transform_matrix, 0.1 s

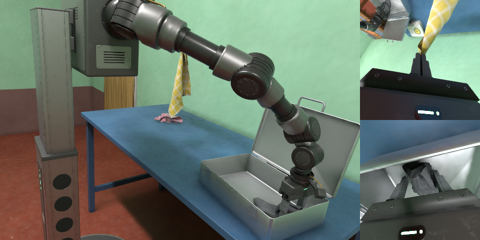R 481 -618 24, 0 6 -100, -100 10 1, 65. L 474 99 506, 46 -61 -65, 64 73 -24, 2. Base. Camera -268 -1038 541, 54 79 -29, 84 -54 8
right matrix: -0.098 -0.995 -0.002 0.481 -0.993 0.098 0.059 -0.618 -0.058 0.008 -0.998 0.024; gripper: 0.065
left matrix: -0.617 0.641 0.457 0.474 0.307 0.731 -0.609 0.099 -0.724 -0.235 -0.648 0.506; gripper: 0.002
base: 0.000 0.000 0.000

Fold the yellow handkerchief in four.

right matrix: -0.097 -0.995 -0.002 0.481 -0.994 0.097 0.058 -0.618 -0.057 0.008 -0.998 0.031
left matrix: -0.617 0.641 0.457 0.474 0.307 0.731 -0.609 0.099 -0.725 -0.235 -0.648 0.506; gripper: 0.005
